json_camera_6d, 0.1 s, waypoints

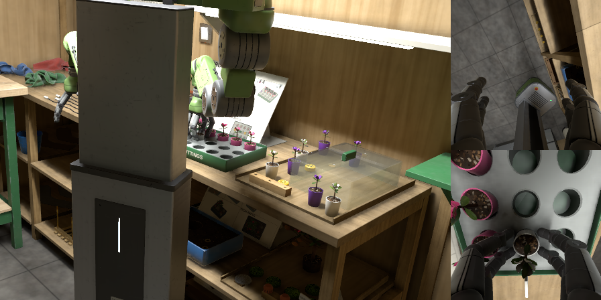R -99 -56 1895, -7 94 33, -64 21 -74, 37, tips 18 -27 146, 18 27 146, -18 28 146, -18 -26 146. L -518 -117 1793, -7 94 33, 93 -5 36, 126, tips 18 74 147, 18 -74 147, -18 -74 147, -18 74 147. Base. Camera 1473, 8 -94 -33
{"right": {"position": [-0.099, -0.056, 1.895], "rotation": [0.769, 0.265, -0.582, -0.635, 0.212, -0.743], "gripper": 0.037, "thumb": [0.018, -0.027, 0.146], "index": [0.018, 0.027, 0.146], "middle": [-0.018, 0.028, 0.146], "ring": [-0.018, -0.026, 0.146]}, "left": {"position": [-0.518, -0.117, 1.793], "rotation": [-0.354, -0.335, 0.873, 0.932, -0.053, 0.357], "gripper": 0.126, "thumb": [0.018, 0.074, 0.147], "index": [0.018, -0.074, 0.147], "middle": [-0.018, -0.074, 0.147], "ring": [-0.018, 0.074, 0.147]}, "base": [0.000, 0.000, 0.000]}

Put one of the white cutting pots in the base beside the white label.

{"right": {"position": [-0.096, -0.086, 1.885], "rotation": [0.769, 0.265, -0.582, -0.636, 0.213, -0.742], "gripper": 0.037, "thumb": [0.018, -0.027, 0.146], "index": [0.018, 0.027, 0.147], "middle": [-0.018, 0.027, 0.147], "ring": [-0.018, -0.027, 0.146]}, "left": {"position": [-0.518, -0.117, 1.793], "rotation": [-0.340, -0.337, 0.878, 0.938, -0.048, 0.344], "gripper": 0.126, "thumb": [0.018, 0.074, 0.147], "index": [0.018, -0.074, 0.147], "middle": [-0.018, -0.074, 0.147], "ring": [-0.018, 0.074, 0.147]}, "base": [0.000, -0.001, -0.001]}
